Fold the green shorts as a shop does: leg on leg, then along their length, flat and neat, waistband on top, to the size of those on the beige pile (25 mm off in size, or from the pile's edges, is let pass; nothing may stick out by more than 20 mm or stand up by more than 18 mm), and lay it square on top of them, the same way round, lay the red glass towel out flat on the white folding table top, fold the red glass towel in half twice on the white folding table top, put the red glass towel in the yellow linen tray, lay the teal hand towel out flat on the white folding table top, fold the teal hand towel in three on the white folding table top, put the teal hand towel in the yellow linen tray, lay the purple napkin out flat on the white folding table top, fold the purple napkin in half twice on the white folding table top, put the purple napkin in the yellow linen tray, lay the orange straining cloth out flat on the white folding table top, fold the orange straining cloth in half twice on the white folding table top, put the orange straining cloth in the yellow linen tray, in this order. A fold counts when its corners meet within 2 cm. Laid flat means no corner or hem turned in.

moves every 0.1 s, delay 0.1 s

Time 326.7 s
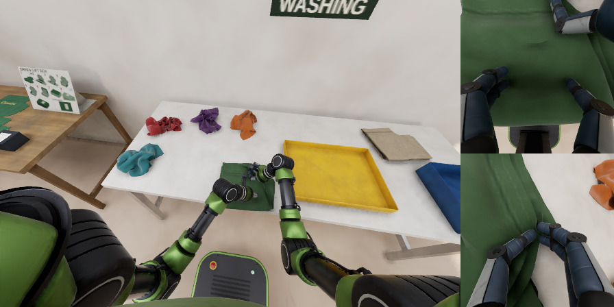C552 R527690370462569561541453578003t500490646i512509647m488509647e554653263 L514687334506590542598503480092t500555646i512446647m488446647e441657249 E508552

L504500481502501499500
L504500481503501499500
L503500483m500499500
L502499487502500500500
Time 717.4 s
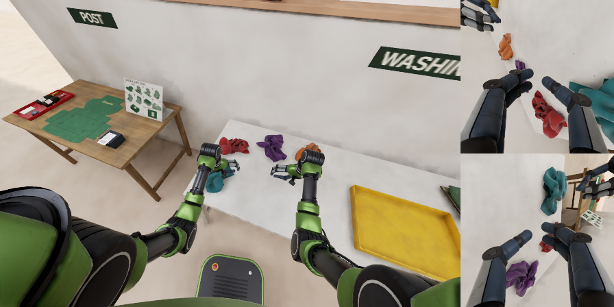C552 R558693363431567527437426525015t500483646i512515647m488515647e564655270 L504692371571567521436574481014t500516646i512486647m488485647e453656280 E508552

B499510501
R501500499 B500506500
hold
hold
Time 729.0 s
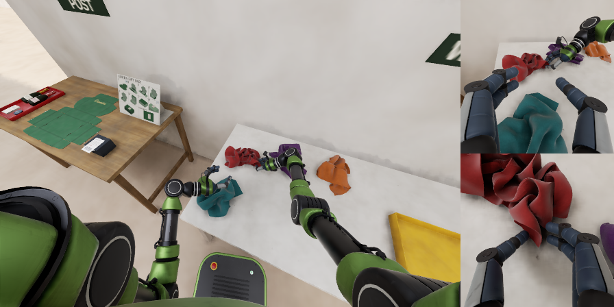C552 R544707391459574553574493567026t500479644i512522646m488522646e565636293 L489665348559535573578500437060t500539646i512462647m488462647e446655232 E508552

Rt500506498i500495499m500495499
Rt500501500i500499500m500498500
Rt500507498i500493498m500494498
Rt500500502i500498501m500498501
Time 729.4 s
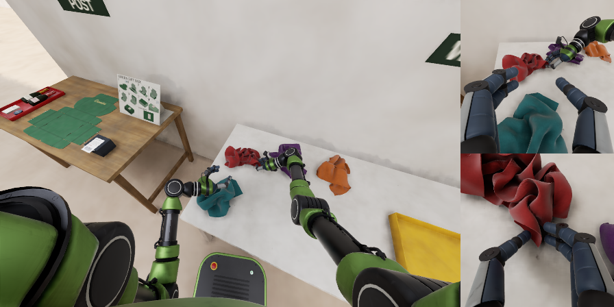C552 R544707391459574553574493567018t500482644i512518646m488518646e565636292 L489665348559535573578500437060t500539646i512462647m488462647e446655232 E508552

R500498498t500502501i500496500m500496500
Rt500502501i500497501m500497501
Rt500501500i500499500m500499500
R500499499t500513494i500490496m500490496
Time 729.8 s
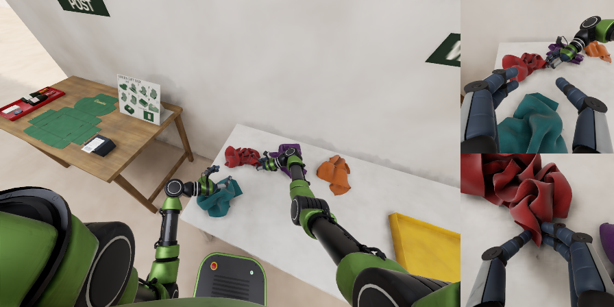C552 R544707390459574553574493567013t500484645i512514646m488514646e565636292 L489665348559535573578500437060t500539646i512462647m488462647e446655232 E508552

Rt500502500i500498500m500498500
Rt500508497i500494498m500494498
Rt500512494i500489496m500489496
Rt500517491i500486494m500486494
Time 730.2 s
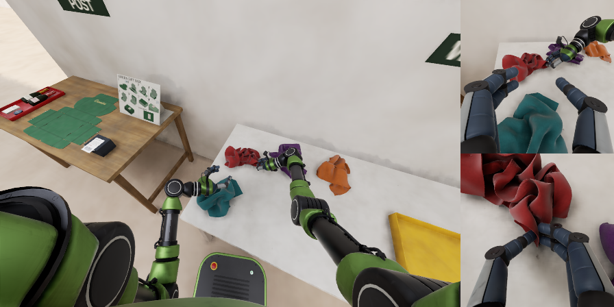C552 R544707390459574553574493567002t500490643i512510645m488510645e565636292 L489665348559535573578500437060t500539646i512462647m488462647e446655232 E508552

Rt500516491i500486494m500486494
Rt500521487i500482491m500483491
Rm500483491
Ri500482491
Rm500483491
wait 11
R500497499 L500498499
R500494499e500495501 L500494499e500496501
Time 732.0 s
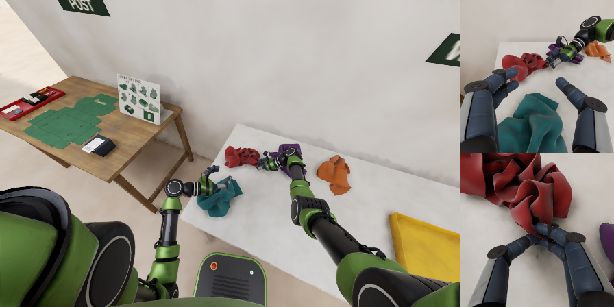C552 R544707390459574553574493567000t500496641i512505644m488504643e565636292 L489665348559535573578500437060t500539646i512462647m488462647e446655232 E508552

R500488499e500488501 L500488499e500489501
R500481499e500480502 L500481499e500481501
R500475499e500476501 L500476499e500477501
R500469499e500476499 L500470499e500475502
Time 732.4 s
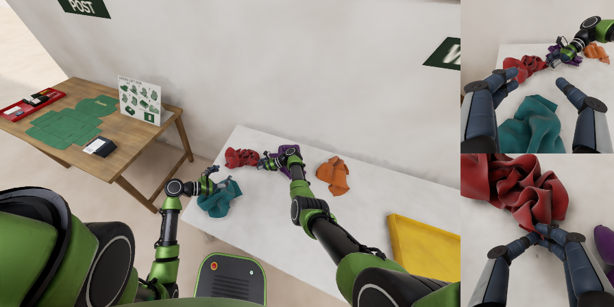C552 R545707390459574553573493568000t500496641i512505644m488504643e567638291 L490666347559535573578500437060t500539646i512462647m488462647e447657231 E508552

R500469499e500476499 L500469499e500475502
R500471499e500475500 L500471499e500475501
R499474498e500474501 L500474499e500475501
R500473499e500473501 L500474499e500475501
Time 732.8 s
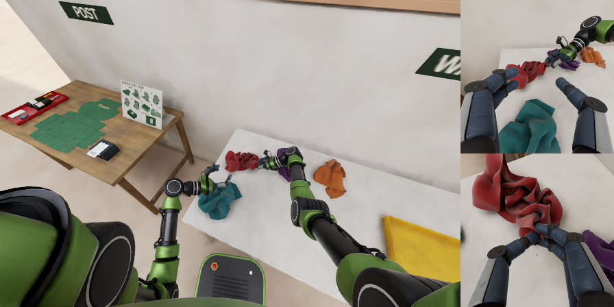C552 R548703391459574553573493568000t500496641i512505644m488504643e569636292 L493661348559535573578500437060t500539646i512462647m488462647e450654232 E508552

R500473499e500474501 L500474499e500475501
R500474499e500474501 L500475499e500475501
R500475499e500474502 L500476499e500475501
R500475499e500474502 L499475499e500475501
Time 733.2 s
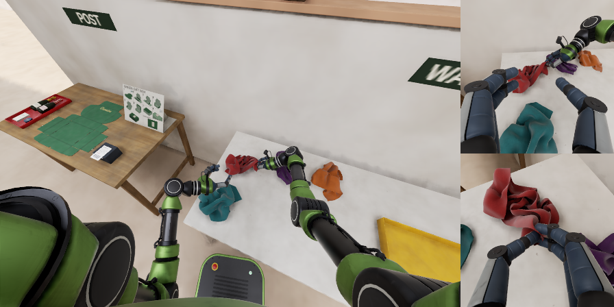C552 R547702395459574553573493568000t500496641i512505644m488504643e569636296 L492661352558535573578500438060t500539646i512462647m488462647e449654236 E508552

R500475499e500474502 L499475499e500475501
R500475499e500474501 L500475499e500475501
R499474498e500474501 L500475499e500475501
R499473498e500473501 L500474499e500474501
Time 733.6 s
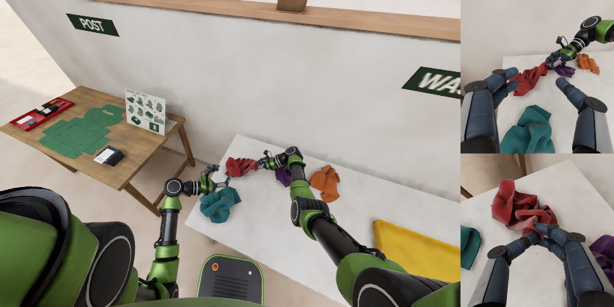C552 R548705390459574553573493568000t500497641i512505644m488504643e569637291 L493663347558535573578500438060t500539646i512462647m488462647e450656231 E508552

R499473499e500472502 L500473498e500474501
R500473499e500473502 L500473498e500474501
R500474499e500473502 L500475499e500475501
R500475499e500473502 L500476499e500475501
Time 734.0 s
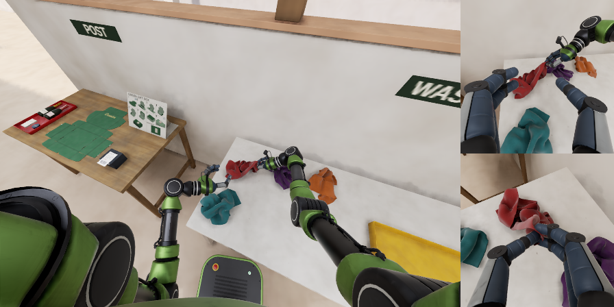C552 R546704392458574552573493568000t500497641i512505644m488504643e568637293 L491663348558535574578500438060t500539646i512462647m488462647e449656232 E508552

R500478499e501472503 L500478499e500475501
R500483499e501474504 L500483499e500478500
R500490498 L499490499
hold
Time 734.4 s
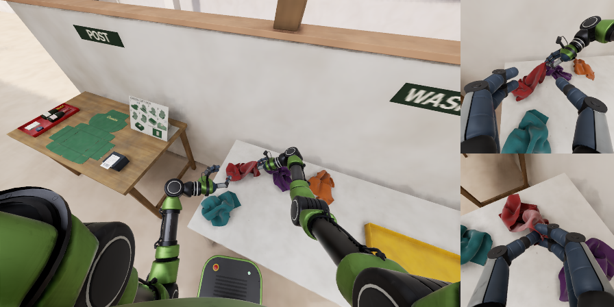C552 R548705392459574553574493567000t500497641i512505644m488504643e569636294 L493664350559535573578500437060t500539646i512462647m488462647e450655234 E508552

hold
L500498499
hold
hold
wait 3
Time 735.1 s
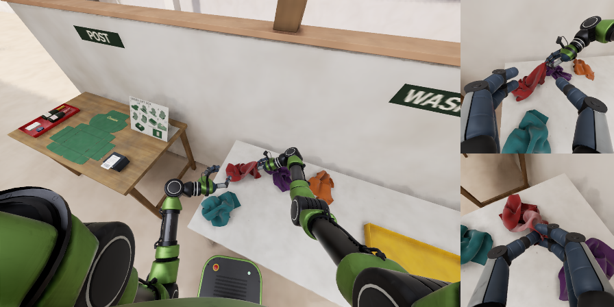C552 R548706392459574553574493567000t500497641i512505644m488504643e569636294 L493664349559535573578500437060t500539646i512462647m488462647e450655234 E508552

R499489498501501501500
R499478497502502502500
R498463495504504503500
R498453493505505505500
R497446490506506506500
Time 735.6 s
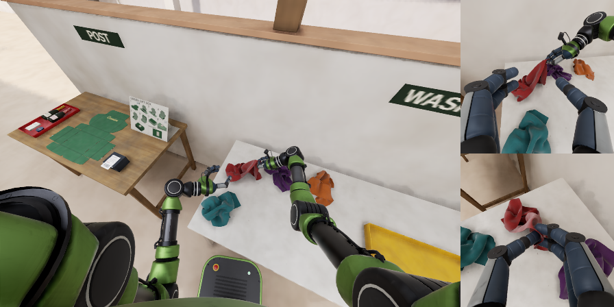C552 R548700392459572555575493566000t500497641i512505644m488504643e569639289 L493665349559535573578500437060t500539646i512462647m488462647e450655233 E508552

R496444489507506506500
R496444488507506506500
R496444488507506507500
R497445487508506507500
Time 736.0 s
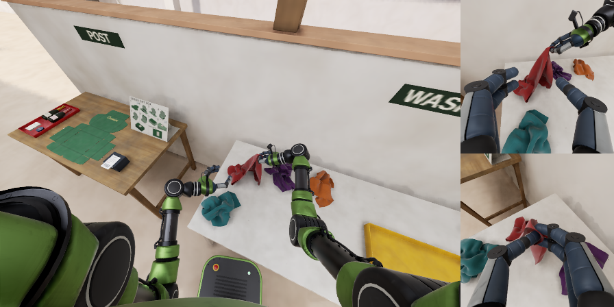C552 R546684387459565563580493559000t500497641i512504644m488504643e566649277 L492667348559535573578500437060t500539646i512462647m488462647e449658232 E508552

R497446485509505508500t500520488
R498446483510505508500
R499446480510505509500
R500447479510505508500
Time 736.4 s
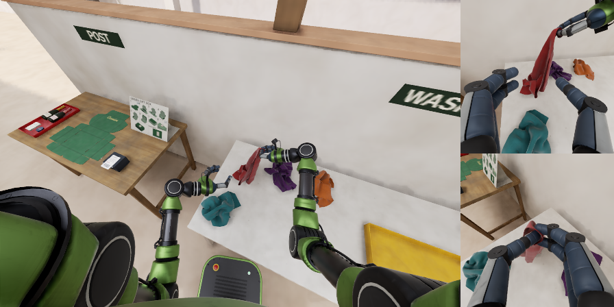C552 R546662384458555572585495553000t500497641i512504644m488504643e566650271 L493665350559535573578500437060t500539646i512462647m488462647e450655234 E508552

R501448477510505508500
R501448477510505508500
R501448477510505508500m500483491
R502448477509505507500
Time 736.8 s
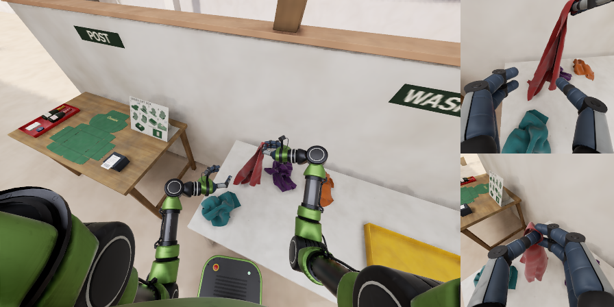C552 R546646375458542581588497547000t500497641i512504644m488504644e565655261 L492667348559535573578500437060t500539646i512462647m488462647e449658232 E508552

R502449475509504506500
R503449474508503505500
R503450473508503504500
R504450473508503503500
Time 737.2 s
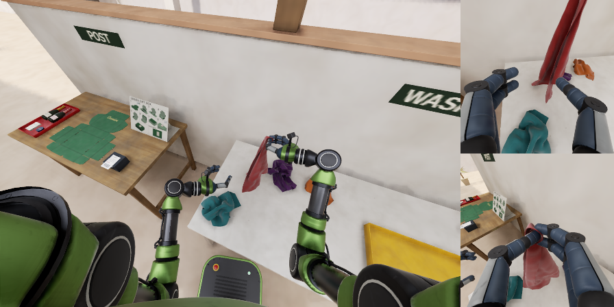C552 R547628367460531587591499542000t500497641i512504644m488504644e564657256 L492667348559535573578500437060t500539646i512462647m488462647e449658232 E508552

R505451472508503503500
R506451470508503504500i500482491
R506453470507503504500
R504461474506502503500
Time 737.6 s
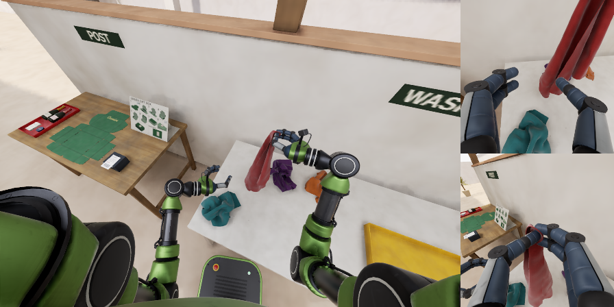C552 R549611358463521590592499538000t500497641i512504644m488504644e565657254 L492667348559535573578500437060t500539646i512462647m488462647e449658232 E508552

R503470480505502502500
R502482488
hold
hold
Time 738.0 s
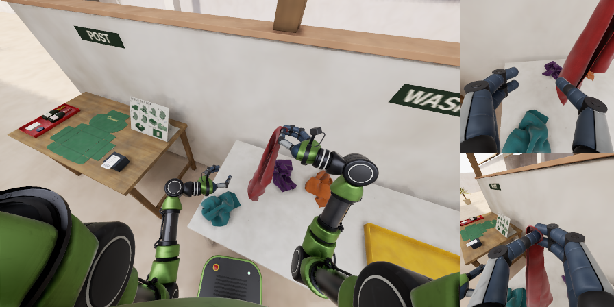C552 R550599351465515592593500536000t500497641i512504644m488504644e566657254 L492667348559535573578500437060t500539646i512462647m488462647e449658233 E508552

hold
hold
hold
hold
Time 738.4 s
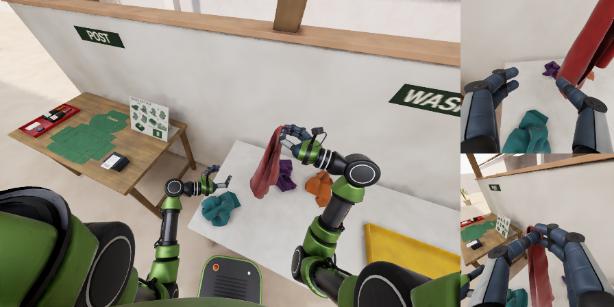C552 R550598351465514592593500536000t500497641i512504644m488504644e566657254 L492667348559535573578500437060t500539646i512462647m488462647e449658232 E508552

hold
hold
hold
hold
